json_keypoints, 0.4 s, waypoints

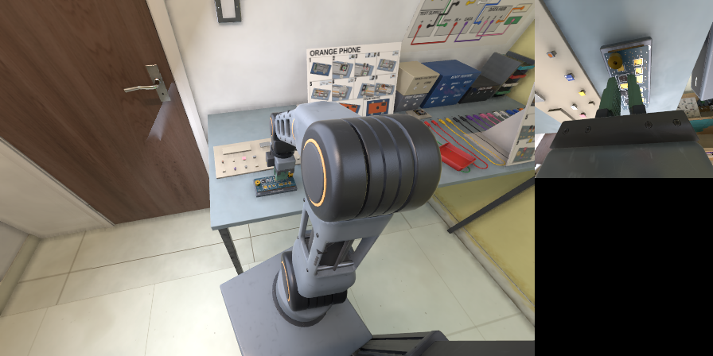R 367 -104 50, 0 0 -100, -96 26 0, 15. Base. Head -27 51. Camera 8 131 545, 56 -29 -77, -46 -89 0
{"arm": {"points": [366.4, -104.4, 169.8, 383.7, -108.4, 49.9, 350.2, -99.3, 49.8]}, "base": [0.0, 0.0, 0.000], "head": [-0.478, 0.882]}

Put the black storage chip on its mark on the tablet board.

{"arm": {"points": [366.3, -104.6, 162.8, 383.0, -109.0, 42.9, 350.9, -100.2, 42.7]}, "head": [-0.476, 0.880]}
